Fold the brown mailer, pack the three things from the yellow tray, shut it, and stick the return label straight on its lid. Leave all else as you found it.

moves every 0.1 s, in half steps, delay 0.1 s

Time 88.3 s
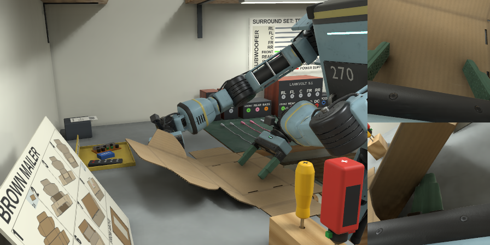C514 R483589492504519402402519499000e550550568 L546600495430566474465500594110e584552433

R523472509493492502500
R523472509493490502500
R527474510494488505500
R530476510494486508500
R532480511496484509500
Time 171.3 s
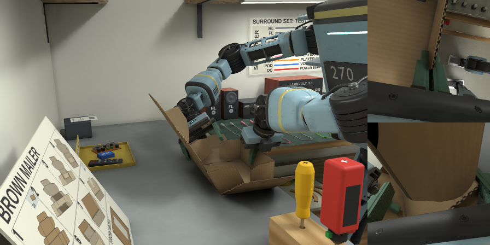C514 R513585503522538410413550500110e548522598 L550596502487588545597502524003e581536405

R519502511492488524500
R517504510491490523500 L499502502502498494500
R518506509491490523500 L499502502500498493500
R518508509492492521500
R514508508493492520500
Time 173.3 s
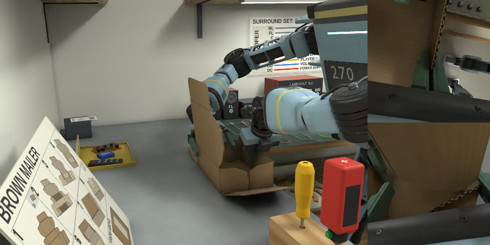C514 R521588508522534409403507479110e554527604 L550596502490588546597498524003e581536405

L498500499500500500531
hold
hold
hold
L500496500
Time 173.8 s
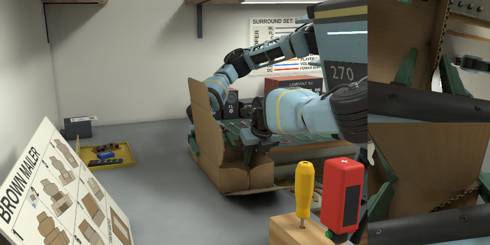C514 R522588508523534409403508478110e554527604 L550596501490588546597498524034e581536405

R502508501 L502476491
L504454481500500500504
L507440470e499460467
L508438466500498500500
L507450468502490501500
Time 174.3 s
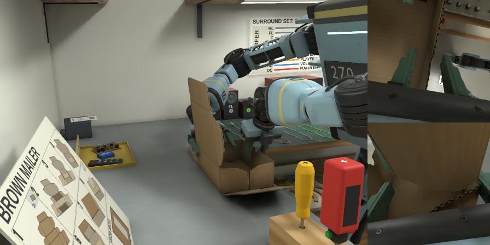C514 R522588508523534409403508478110e554527604 L551588498490588546597498524038e581531400

L508470469500480503503
L509480467501472506500
L509482467502468507500
L511488468502468507500
L511490468504466508500
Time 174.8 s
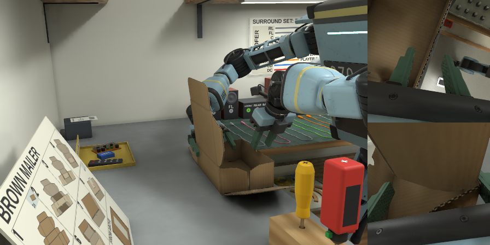C514 R522588508523534409403508478110e554527604 L553579488477587544590501544041e586528390

L512492467504466508500
L514494468502466507503
L513498469502466507500
L511500468502466507500e521516485
L509500467504466508500
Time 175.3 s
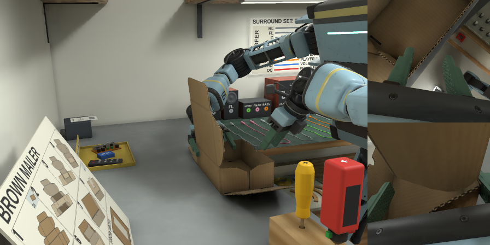C514 R522588508523534409403508478110e554527604 L557577479458583536571505570044e593532384

L508500469504466508504
L507502470502466507500
L506504472502466507500
L506506472502466507500
L506508472501466508504e511524506
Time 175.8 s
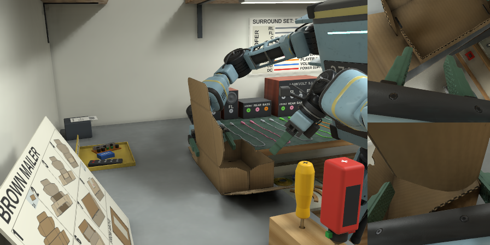C514 R522588508523534409403508478110e554527604 L559577471443579522544507589048e598539382

L505510469501466508500
L507510468502466507500
L509512464502466507500
L510512463504466508504
L511514458502466507500e520522497
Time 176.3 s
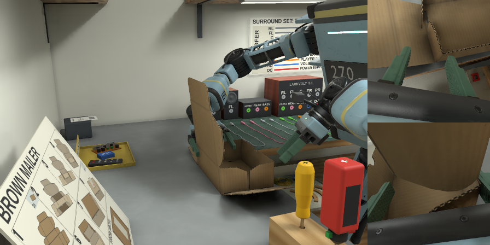C514 R522588508523534409403508478110e554527604 L561579462433574504512506599052e603546383

L513514452502468507500
L519518440502470507500
L526526427502472507503e552506464
L529534424501472506500
L528538431501472506500
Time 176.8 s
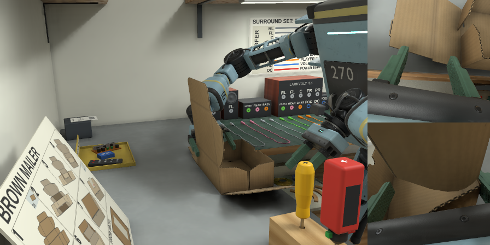C514 R522589508523534409403508478110e554527604 L566584446430570485482503598059e613550378

L523538452501474506500
L511540471501480506500e526512499
L499544484500488503500
L490544493500496500504
L481530496
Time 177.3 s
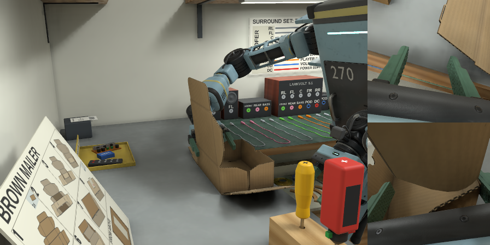C514 R522589508523534409403508478110e554527604 L570595434431567472462501593059e623553374

L472512494
L468504493500500500497e487488498
L469498495
L480484497500502500500
L492472504
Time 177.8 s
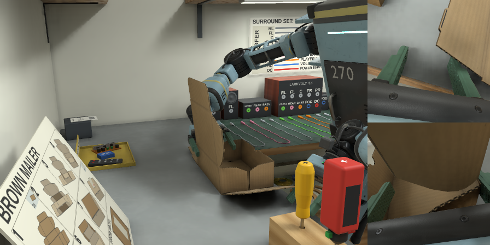C514 R522589508523534409403508478110e554527604 L563599433431567471462501593060e621552375

L495464506501504498500
L494464508502504494500
L492466507503504492500
L491468508504506491500e479480495
L491468508504504488500
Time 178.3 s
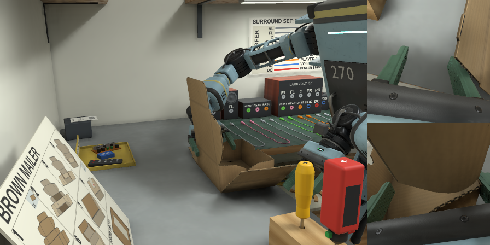C514 R522589508523534409403508479110e554527604 L561590434433570475466501594060e619549374

L490468507505504486500
L487470508505504486500
L485472507503504485500
L484474508503502485500
L484476511505502486500
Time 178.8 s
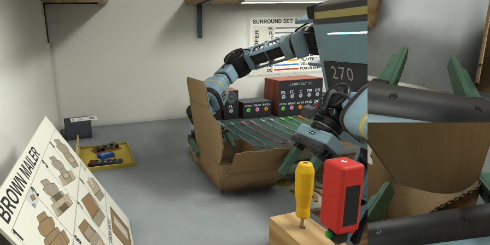C514 R522589508523534409403508479110e554527604 L558582436441578481470501595060e613544373

L484478515505502486500
L483476517503502485500e468480513
L482478521503504485500
L481480523505504486500
L483482523505502486500
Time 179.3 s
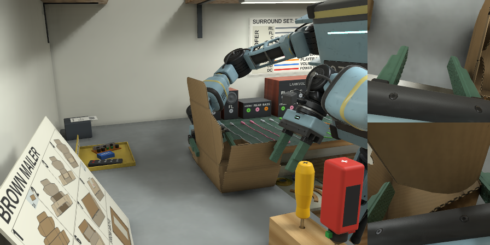C514 R522589508523534409403508478110e554527604 L554575441452586486473501596060e605539376

L481480523502502487500
L481482523502502487500
L481484523505500486500
L481486526505500486500
L481488526502502487500e466476522
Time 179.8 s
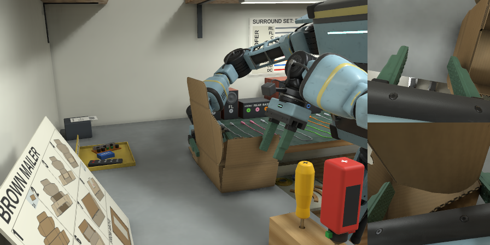C514 R522589508523534409403508478110e554527604 L548570447463592490474500597060e597537382

L479488525502502487500e464462518
L481490523503502485500
L486492522504500488500e477482518
L491494516503500492500
L494496508
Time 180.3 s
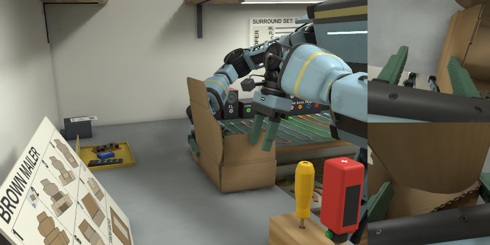C514 R522589508523534409403508478110e554527604 L544567454475597493475501597060e588531388

hold
hold
hold
L496502505501500498500
L492504511501500496500e490494510
L488504516502500491500
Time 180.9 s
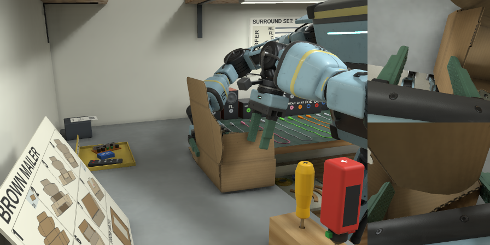C514 R522589508523534409403508478110e554527604 L543567455477597494476500597060e587530390

L486502519502500491500
L489504522502500494500
L492506524
L492510524
L493514522
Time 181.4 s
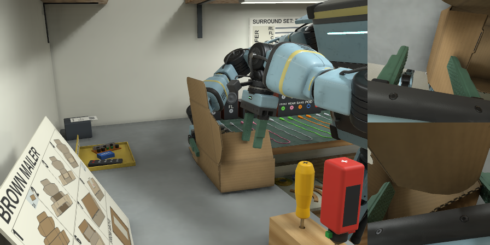C514 R522589508523534409403508478110e554527605 L540568460483598495476501597059e583529395

L493514522
L495514524
L493514522
L495516521
L495520516
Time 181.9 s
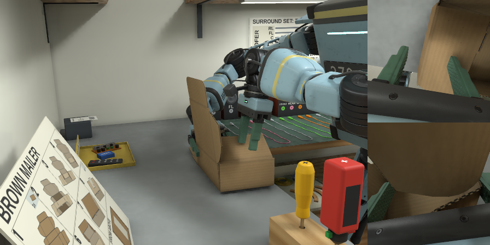C514 R522589508523534409403508478110e554527605 L538572466483598495476501597059e581531400

L498522516
L498524516
L498524513
L498520509
R500506500 L498514506
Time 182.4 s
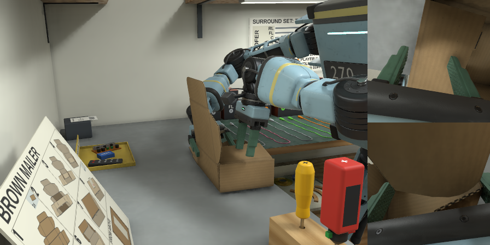C514 R522589508523534409403508478110e554527604 L538578470483598495476501597059e581534404

L498508503
hold
hold
L500506497500500500503
L501510496500500500509
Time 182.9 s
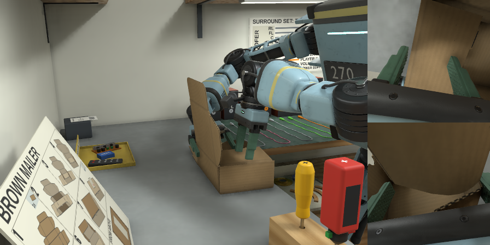C514 R522589507523534409403508479110e554528604 L537579471483598495476500597060e581535405

L499516494
L498520496
L498524499
L498524499498500499500
L497522500
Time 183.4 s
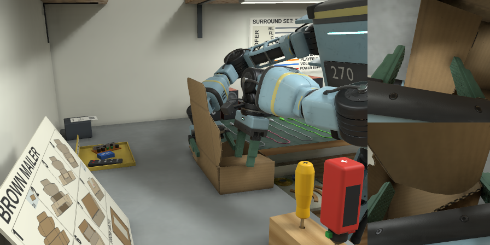C514 R522589507523534409403508479110e554528604 L537584470483598496476500597069e582537404

L497522500500500500496e502502501
L499522502
L500522497500500500495
L500524497
L500524497500500500493
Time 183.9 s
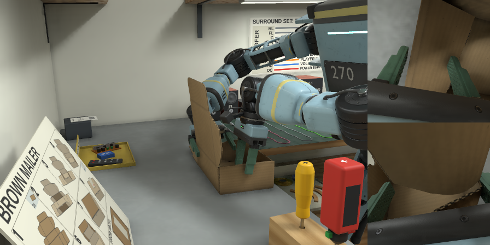C514 R522589507523534409403508479110e554527604 L537590470483598496476500597060e583539404

L501524496
L502522494498500499492
L502522491
L503522490500500500490
L501518488
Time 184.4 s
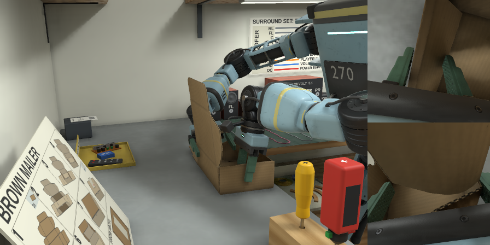C514 R522589507523534409403508479110e554527604 L537596468484599496476500597038e584541404

L500510493
L501506496
hold
L500502500
L500500500498500499494
